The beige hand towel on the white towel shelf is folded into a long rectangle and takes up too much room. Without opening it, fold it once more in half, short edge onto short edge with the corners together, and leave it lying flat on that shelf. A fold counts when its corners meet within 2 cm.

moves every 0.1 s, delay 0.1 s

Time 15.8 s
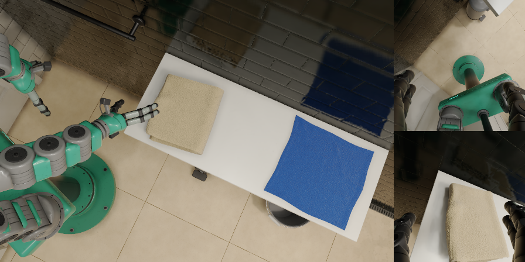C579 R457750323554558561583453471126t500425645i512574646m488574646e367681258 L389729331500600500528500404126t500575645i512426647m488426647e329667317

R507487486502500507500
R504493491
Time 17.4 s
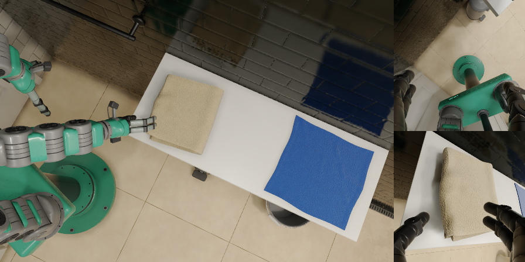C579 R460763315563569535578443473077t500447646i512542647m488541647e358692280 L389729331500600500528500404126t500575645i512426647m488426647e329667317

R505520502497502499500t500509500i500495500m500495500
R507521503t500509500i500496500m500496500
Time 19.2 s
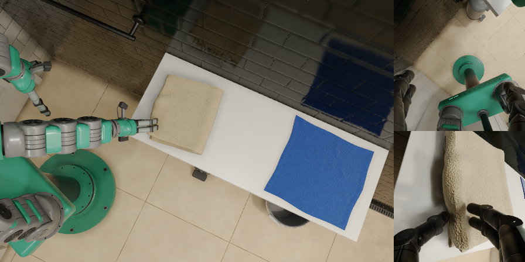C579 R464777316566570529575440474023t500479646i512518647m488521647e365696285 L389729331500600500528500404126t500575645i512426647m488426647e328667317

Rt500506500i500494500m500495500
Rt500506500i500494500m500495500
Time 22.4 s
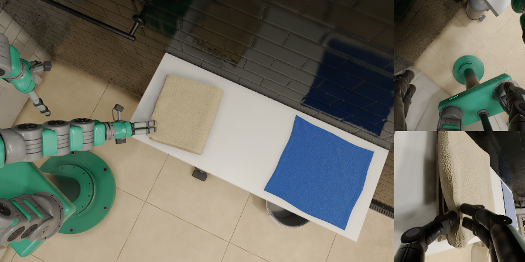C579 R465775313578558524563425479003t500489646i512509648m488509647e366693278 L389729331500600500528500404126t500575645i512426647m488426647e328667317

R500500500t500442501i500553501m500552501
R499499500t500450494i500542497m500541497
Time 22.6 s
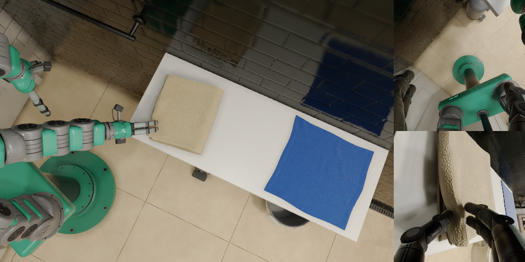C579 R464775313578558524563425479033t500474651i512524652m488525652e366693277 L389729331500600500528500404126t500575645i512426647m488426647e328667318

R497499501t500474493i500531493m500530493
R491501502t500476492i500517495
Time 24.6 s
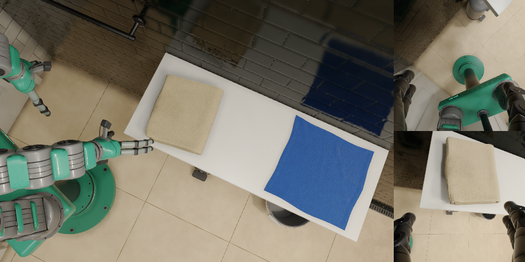C579 R452747295544582535589465470126t500425645i512574647m488574647e360677263 L389729331500600500528500404126t500575645i512426647m488426647e328667318

hold
hold
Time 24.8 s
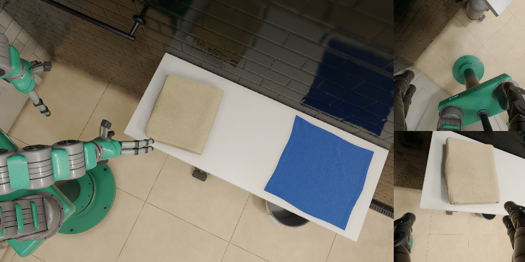C579 R453747296544582535589465470126t500425645i512574647m488574647e360677263 L389729331500600500528500404126t500575645i512426647m488426647e328667317

hold
hold
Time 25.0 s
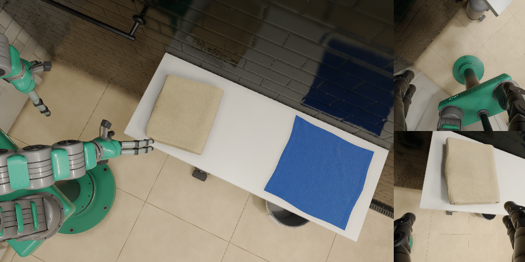C579 R453747296544582536589465470126t500425645i512574647m488574647e360677263 L389729331500600500528500404126t500575645i512426647m488426647e328667317

hold
hold
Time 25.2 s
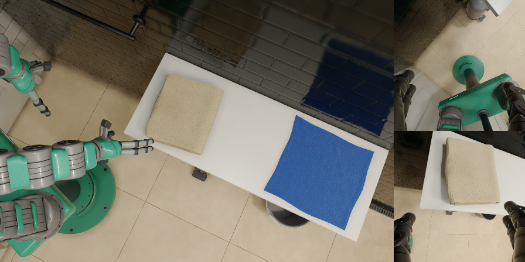C579 R453747296544582536589465470126t500425645i512574647m488574647e360677263 L389729331500600500528500404126t500575645i512426647m488426647e328667317

hold
hold
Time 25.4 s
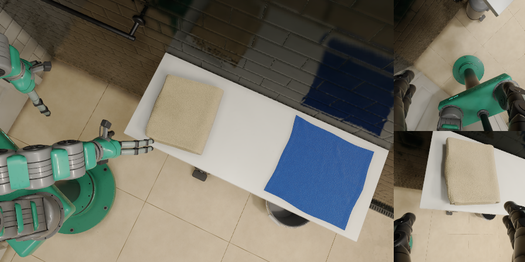C579 R453747296544582536589465470126t500425645i512574647m488574647e360677263 L389729331500600500528500404126t500575645i512426647m488426647e328667317

done
